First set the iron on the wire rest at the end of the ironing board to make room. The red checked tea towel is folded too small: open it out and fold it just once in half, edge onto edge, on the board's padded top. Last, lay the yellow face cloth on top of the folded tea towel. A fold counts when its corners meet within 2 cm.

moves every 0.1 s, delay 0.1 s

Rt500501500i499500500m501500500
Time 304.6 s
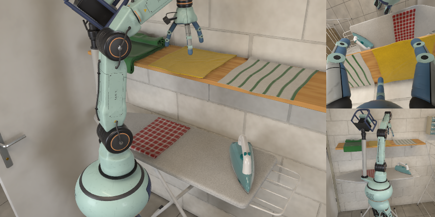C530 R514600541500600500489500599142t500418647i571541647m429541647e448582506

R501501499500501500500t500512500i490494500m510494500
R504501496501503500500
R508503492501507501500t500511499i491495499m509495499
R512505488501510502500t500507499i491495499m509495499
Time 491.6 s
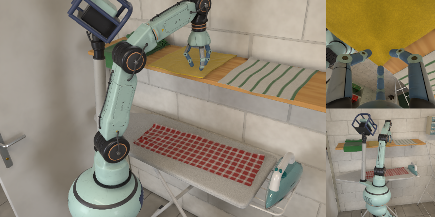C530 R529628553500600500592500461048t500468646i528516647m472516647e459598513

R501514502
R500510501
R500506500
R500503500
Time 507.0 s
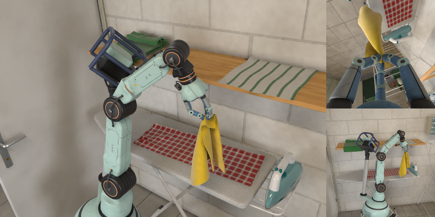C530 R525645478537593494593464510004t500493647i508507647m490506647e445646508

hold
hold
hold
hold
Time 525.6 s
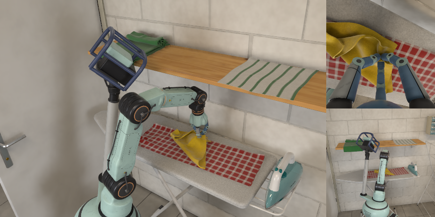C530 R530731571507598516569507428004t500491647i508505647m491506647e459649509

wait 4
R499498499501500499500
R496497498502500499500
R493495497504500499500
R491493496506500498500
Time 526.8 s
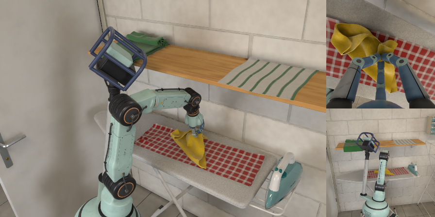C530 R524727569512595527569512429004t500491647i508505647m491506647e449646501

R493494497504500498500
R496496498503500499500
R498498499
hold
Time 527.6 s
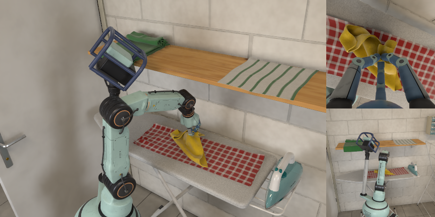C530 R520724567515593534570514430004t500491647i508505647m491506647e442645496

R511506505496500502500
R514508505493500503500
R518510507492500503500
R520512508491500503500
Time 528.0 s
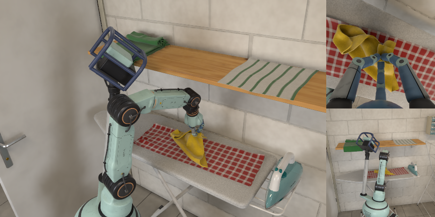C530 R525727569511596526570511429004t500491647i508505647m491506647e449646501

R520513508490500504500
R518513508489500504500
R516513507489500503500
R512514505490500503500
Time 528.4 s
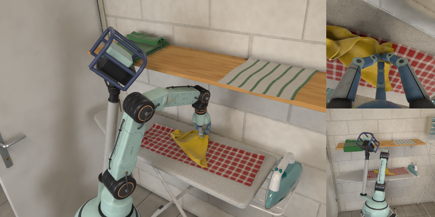C530 R534732572505599511569505428004t500491647i508505647m491506647e462651512

R508514503492500503500
R504514502495500502500
R500512500497500501500
R498510499
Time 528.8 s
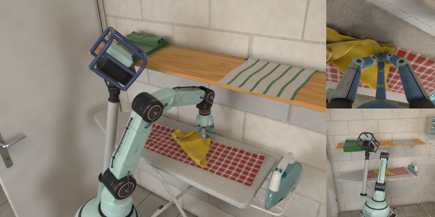C530 R537738573501600501569500428004t500491647i508505647m491506647e470655519

R498507499
R498504500t500533475i462478461m538477461
R499502500t500521484i473484475m528483475
Rt500496496i498498493m503497493
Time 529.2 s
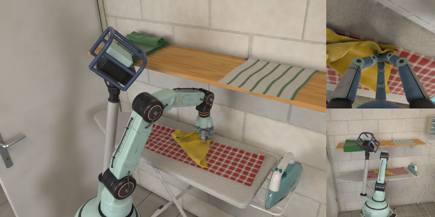C530 R536741573501600500569500428004t500491647i508505647m491506647e471655519

Rt500478500i518510499m483509499
Rt500475501i521512500m480511500
Rt500475502i523514502m478512501
Rt500491500i511507501m489506501
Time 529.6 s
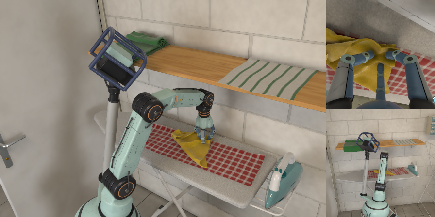C530 R536741573500600500569500428039t500471646i523513646m477513646e471655519

Rt500497500i506504501m497502500
Rt500502500i498499500m504498500
Rt500514496i481489493m519489493
Rt500526490i467481483m532481483
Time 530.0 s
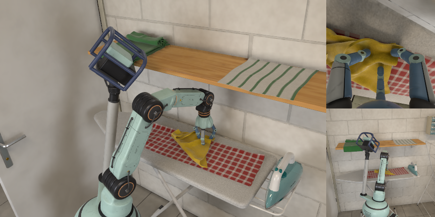C530 R536741573500600500569500428052t500465646i529517646m472516646e471655519

Rt500528488i466481481m532481481
Rt500516494i483490491m517490491
R499498500t500505500i493498499m507498500
R498495500501500500500t500500502i498501502m501501503
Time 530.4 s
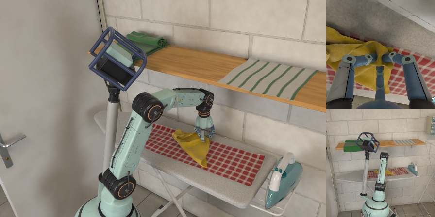C530 R536741573500600500569500428011t500484641i511505639m489504639e471655519

R497491500503500499500t500499502i500501502m500502503
R495487500505500498500t500500501i500501502m499502502
R490485503506500498500t500500501i500501502m499502502
R487485506506500498500t500500501i501501502m499502502
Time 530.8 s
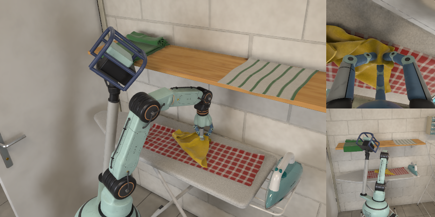C530 R534737573503600506569502428017t500481644i514507644m487507643e468654517

R486487509506500498500t500499501i501501501m498502502
R486490509506500498500i501501501
R489493508505500498500t500499501
R493496505m499501501
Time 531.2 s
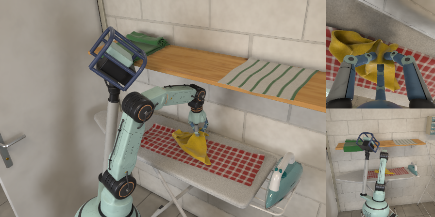C530 R528731577506599514569506428021t500480645i515508645m485509645e461650512

R497498502501500500500
hold
R500500500
hold
Ri501500500
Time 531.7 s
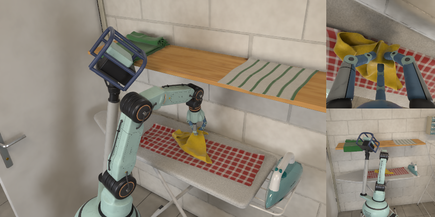C530 R527731578507598516569507428022t500480646i516509646m484510646e460650511

hold
R502501499499500500500
R505503498498500501500
R508506496497500502500
R511509494495500502500
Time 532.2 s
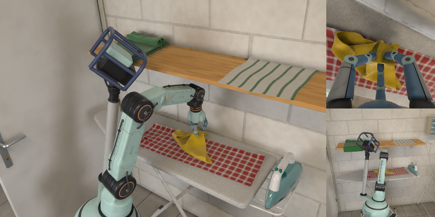C530 R528732577506599514569506428023t500480646i516509646m484510646e461650512

R513511493494500502500
R512512494493500502500
R509512495493500502500
R506511497495500502500
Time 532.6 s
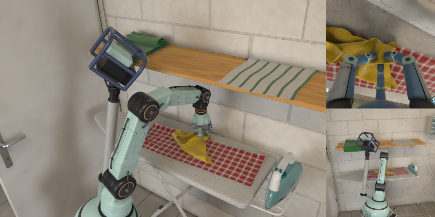C530 R533737574502600505569502428023t500480646i516509646m484510646e467653516

R504508498497500501500
R502505499498500500500i500501500m499500500
R500502500499500500500t500492501i507505501m492504501
Rt500478502i520512502m480511502
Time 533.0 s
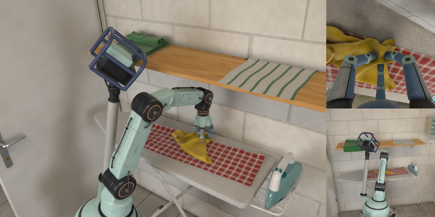C530 R534740573500600500569500428023t500480646i517509646m484510646e470655519

Rt500470501i527516501m473516501
Rt500475499i523513499m477514499
Ri514508499
Rt500495499
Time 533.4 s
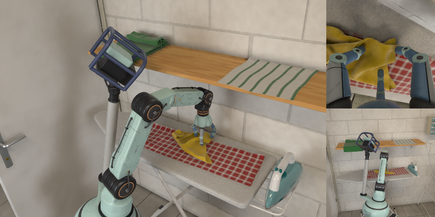C530 R534740573500600500569500428082t500450647i542524647m458524647e470655519

hold
Rm499500500
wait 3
R500498500
R500495500501500500500
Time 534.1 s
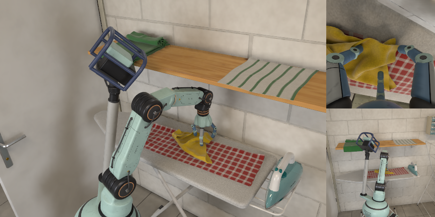C530 R534740573500600500569500428090t500447647i545526647m454526646e470655519

R499490500502500499500
R499487499503500498500t500506500i495497500m505497500
R496486501504500498500t500512500i490494500m511494500
R493486503505500499500t500512500i490494500
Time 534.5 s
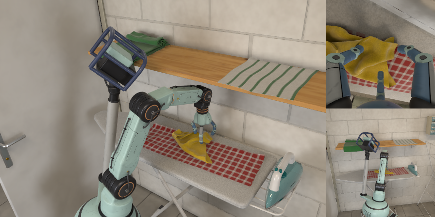C530 R534735573502600504569501428085t500450647i543525647m456525647e468654517

R489489506504500499500t500512500i490494500m510494500
R486492509504500498500t500505499i494497499m506497499
R484493511504500498500t500516496i480489494m520489494
R483494511504500499500t500505499i493496499m506496499
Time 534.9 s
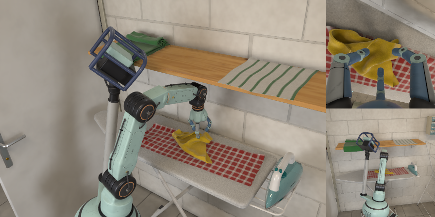C530 R529730577505599510569504428059t500463646i532519646m467519646e463651514

R485495511504500499500t500516496i481489493m518489494
R487497509503500499500t500494502i508504503m492504503
R491497506502500499500
R494499504
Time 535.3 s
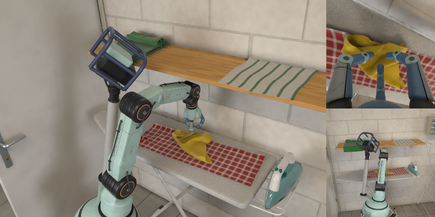C530 R523728581507599515569506428037t500471645i522512644m477513644e459650511

R497499502501500500500
hold
R500500500i501501500
hold
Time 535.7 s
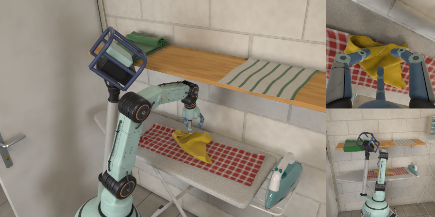C530 R522728582507598516569506428056t500465646i531518647m469518646e458649510

hold
R500501500499502501500
R500502500498504501500
R500504501497506502500
R499506501496509503500
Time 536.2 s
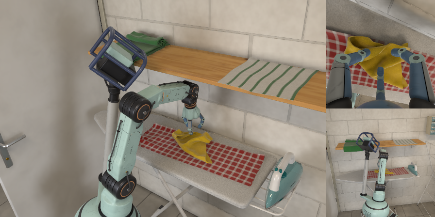C530 R522729582507599514566506425056t500464646i531518647m469518646e459650511

R499507501495512503500
R499508501494513503500
R499509501494512503500
R499510501495511503500
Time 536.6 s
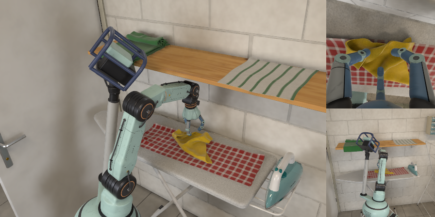C530 R521732582503600505552503414056t500464646i531518647m469518646e462651515

R499511501497508503500
R500511501498505502500
R500511500
R500510500499501500500
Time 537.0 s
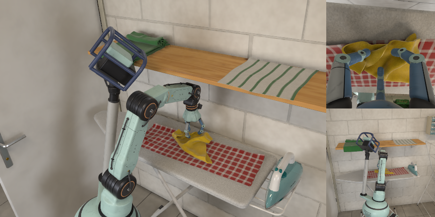C530 R521737583500600500542500409056t500464646i531518647m469518646e465653519

R500507500
R500505500
hold
hold
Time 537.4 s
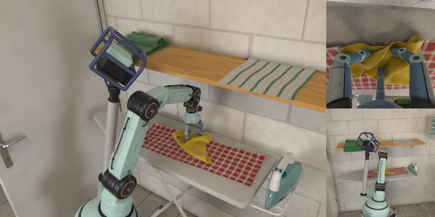C530 R521740582500600500541500409056t500464646i531518647m469518646e466653520

Rt500504500i496497500m504498500
hold
Rt500504500i496497500m504498500
Rt500504500i495498500m504498500
Rt500504500i495498500m504498500
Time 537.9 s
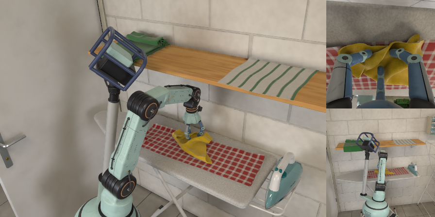C530 R521740582500600500541500409047t500469646i527515647m473516646e466653520

Rt500504500i495498500m504498500
Rt500504500i496497500m504498500
Rt500504500i496497500m504498500
Rt500504500i496497500m504498500
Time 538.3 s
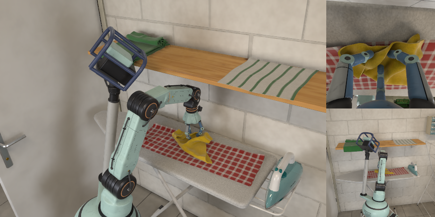C530 R521740582500600500541500409037t500474646i522513647m477514646e466653520

Rt500504500i495497500m504497500
Rt500504500i495498500m504497500
Rt500504500i495497500m504497500
Rt500504500i495497500m504498500
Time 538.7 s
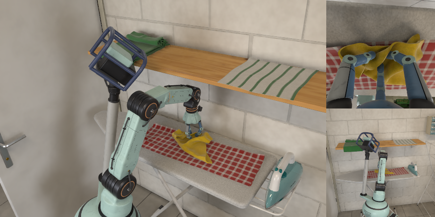C530 R521740582500600500541500409026t500478646i517510647m481511647e466653520

Rt500504500i495497500m504498500
Rt500504500i495497500m504498500
Rt500504500i495497499m504498500
Rt500504500i495497499m504498500
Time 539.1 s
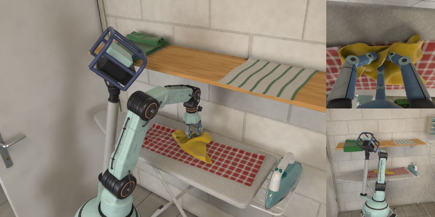C530 R521740582500600500541500409015t500483646i512507647m486508647e466653520

Rt500504500i495497500m504497500
Rt500504500i496498500m504497500
Rt500504500i496498500m505497500
Rt500505500i495497500m505498500
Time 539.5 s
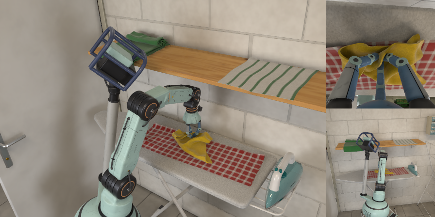C530 R521740582500600500541500409006t500487647i507504647m490505647e466653520

Rt500506500m505497500
Rt500507499i494496499m506497499
Rt500503499i497497498m507496499
Rm508496498
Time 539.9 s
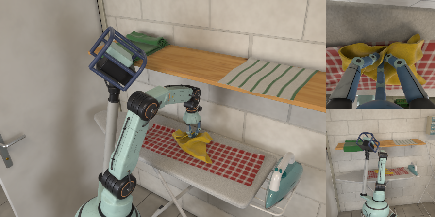C530 R521740582500600500541500409003t500488649i506505649m492505649e466653520

Rt500517491i480487486m518489487
Rt500529482i467480471m531482472
Rt500538472i459475455m539477456
Rt500536473i461475456m538477457
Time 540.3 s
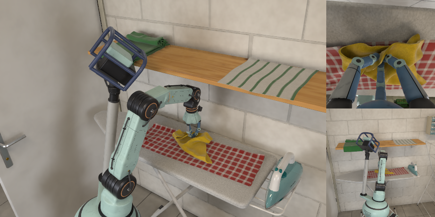C530 R521740582500600500541500409000t500490648i503505648m495504648e466653520

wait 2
R499498500501500500500
R498495500502500499500
R496491498504500499500
R494488497506500499500
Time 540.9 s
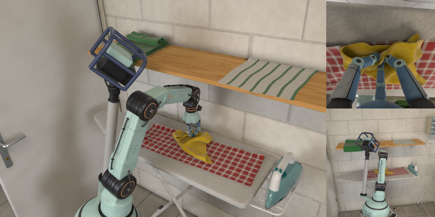C530 R520738582501600502542501409000t500490648i503505648m494503648e465653519

R492485496508500499500
R489484495509500498500
R488484494510500498500
R488486494509500498500
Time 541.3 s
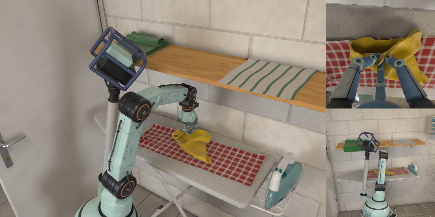C530 R516732581504599514542511410000t500490648i503505648m494503648e459649511

R491490495507500499500
R495493498505500500500
R498497499
hold
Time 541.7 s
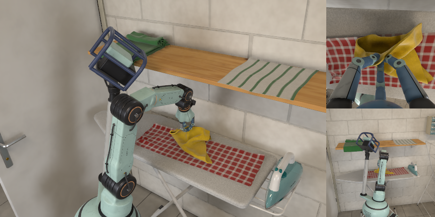C530 R513728580506597524542519411000t500490648i503505648m494503648e452647503

R500500500
hold
hold
hold
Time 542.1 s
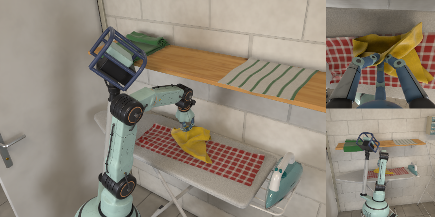C530 R513728580505597524542519411000t500490648i503505648m494503648e452647503

hold
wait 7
R498499499500501501500
R495497498501504502500
R491495496502508505500
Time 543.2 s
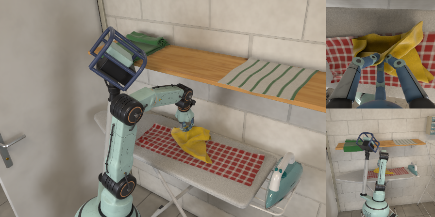C530 R512727579505597524540520411000t500490648i503505648m494503648e452647503

R487493495503511507500m538478458
R485492494504513509500i461475457
R483492492504514510500
R483492492503514510500
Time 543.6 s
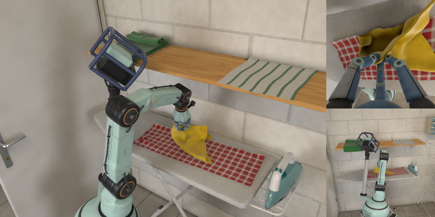C530 R506724577498596529521528406000t500490648i504505648m495503648e448646499

R483493493502514510500
R483497492500514510500
R483499492499514511500
R483502491498514512500
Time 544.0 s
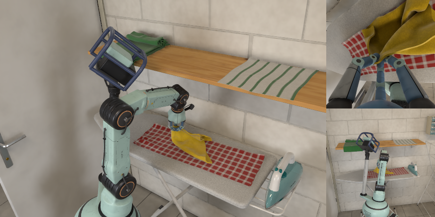C530 R498722574491594532496532405000t500490648i504505648m495503648e443646495

R482504491497513512500
R483504491496513512500
R483505492496513511500
R483506492496512511500
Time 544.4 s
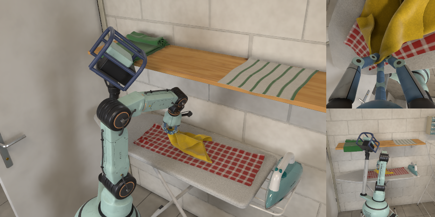C530 R490724570481593531471525408000t500490648i504505648m495503647e441645493

R483507492496512511500
R485509493496511509500
R485512493496509508500
R486515493495508507500
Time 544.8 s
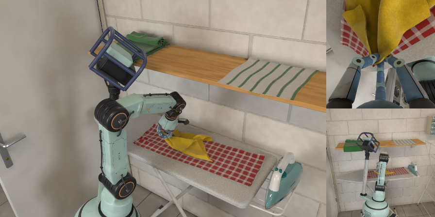C530 R482727567472591530452514413000t500490648i504504648m495503647e439645491

R487516494495507506500
R488515495496506505500
R489513495497506505500
R492509496498504504500
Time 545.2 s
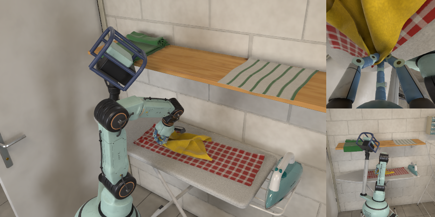C530 R476734564467590528442504418000t500490648i505504648m495503647e438645491

R495505498498503502500
R497503499
hold
hold
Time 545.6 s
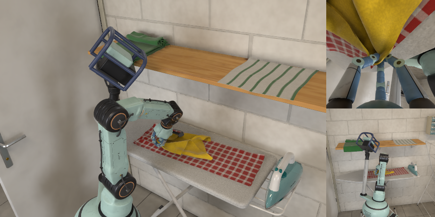C530 R474736563466590527439500421000t500490648i505504648m495503647e438645491

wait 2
R501501500
R501503501
R500504501
R500504501
R501504500
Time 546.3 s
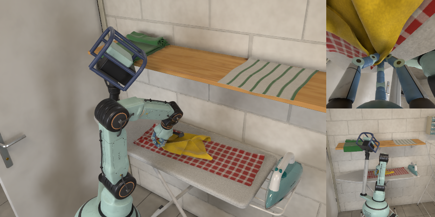C530 R474737564466590527439500421000t500490648i505504648m495503647e439645492

R501504500t500535474i461476457m537479460
Rt500522484i473483474m525486475
Rt500495496i502499494m496502495
Rt500476499i525513499m475515500
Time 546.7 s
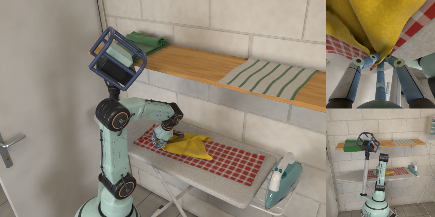C530 R475739564466590527439500421000t500490648i505505648m495503647e440645492

Rt500472500i530515500m470517501
Rt500475501i528515501m473516502
Rt500490500i513507500m487507500
Rt500498500m497502500
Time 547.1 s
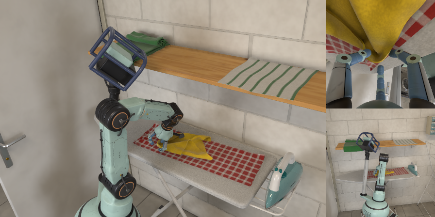C530 R475739564466590527439500421054t500463646i530517647m470517647e440645492

R500499500t500495500i506504500m495503500
R500496500t500483500i515509500m485509500
R500493499500499499500t500482500i516509500m484509500
R500487498500497497500i512507500
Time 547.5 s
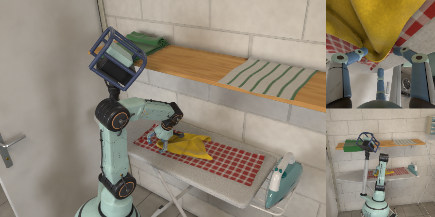C530 R475738564466590527439500421073t500455647i538522646m462522647e439645492

R502481498499497496500
R506478497498496495500
R512479497497495495500
R521483497496494494500
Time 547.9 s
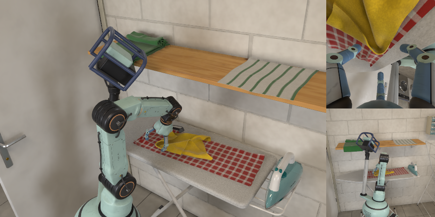C530 R476730563470592524443503418099t500442646i550529646m450528647e437646489

R529487497494494493500
R535490497493494493500
R538492498493493493500
R539495498492493493500
